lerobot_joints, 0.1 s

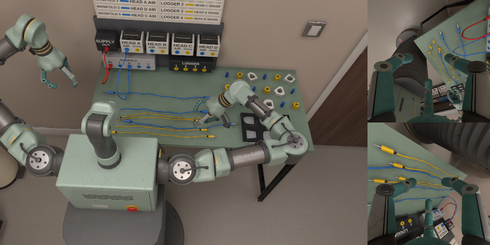R joints 126 82 -124 123 145 -81 -33, 357 -293 999, 0 55 -84, 0 84 55, 59, tips 0 -37 147, 33 19 147, -32 19 147. L joints 113 54 -74 112 -108 135 18, 387 237 1170, -1 -17 -99, 100 1 -1, 74, tips 0 45 147, 39 -23 147, -39 -22 147. Torso joints 347. Base. Camera -324 -194 2035, 53 -2 -85, 3 -100 5
{"right_j1.pos": 126.0, "right_j2.pos": 81.5, "right_j3.pos": -123.6, "right_j4.pos": 122.9, "right_j5.pos": 145.0, "right_j6.pos": -81.1, "right_j7.pos": -32.5, "right_grip.pos": 41, "right_thumb_x.pos": 0.0, "right_thumb_y.pos": -37.2, "right_thumb_z.pos": 146.8, "right_index_x.pos": 32.8, "right_index_y.pos": 19.1, "right_index_z.pos": 147.1, "right_middle_x.pos": -32.2, "right_middle_y.pos": 18.8, "right_middle_z.pos": 147.0, "left_j1.pos": 113.5, "left_j2.pos": 53.9, "left_j3.pos": -73.8, "left_j4.pos": 112.3, "left_j5.pos": -108.1, "left_j6.pos": 135.4, "left_j7.pos": 18.1, "left_grip.pos": 52, "left_thumb_x.pos": 0.0, "left_thumb_y.pos": 45.0, "left_thumb_z.pos": 146.5, "left_index_x.pos": 38.8, "left_index_y.pos": -22.8, "left_index_z.pos": 146.7, "left_middle_x.pos": -38.6, "left_middle_y.pos": -22.4, "left_middle_z.pos": 146.6, "t1.pos": 346.7, "forward.pos": 0.0, "left.pos": 0.0, "turn_left.pos": 0.0}

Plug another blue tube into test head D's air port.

{"right_j1.pos": 125.9, "right_j2.pos": 81.5, "right_j3.pos": -123.6, "right_j4.pos": 122.7, "right_j5.pos": 145.0, "right_j6.pos": -81.0, "right_j7.pos": -32.8, "right_grip.pos": 41, "right_thumb_x.pos": 0.0, "right_thumb_y.pos": -37.3, "right_thumb_z.pos": 146.8, "right_index_x.pos": 32.9, "right_index_y.pos": 19.2, "right_index_z.pos": 147.0, "right_middle_x.pos": -32.2, "right_middle_y.pos": 18.9, "right_middle_z.pos": 147.0, "left_j1.pos": 113.4, "left_j2.pos": 53.8, "left_j3.pos": -73.9, "left_j4.pos": 112.2, "left_j5.pos": -108.2, "left_j6.pos": 135.4, "left_j7.pos": 18.1, "left_grip.pos": 52, "left_thumb_x.pos": 0.0, "left_thumb_y.pos": 45.0, "left_thumb_z.pos": 146.9, "left_index_x.pos": 39.5, "left_index_y.pos": -23.3, "left_index_z.pos": 147.1, "left_middle_x.pos": -38.8, "left_middle_y.pos": -22.6, "left_middle_z.pos": 146.7, "t1.pos": 346.7, "forward.pos": -21.2, "left.pos": 5.0, "turn_left.pos": 0.2}
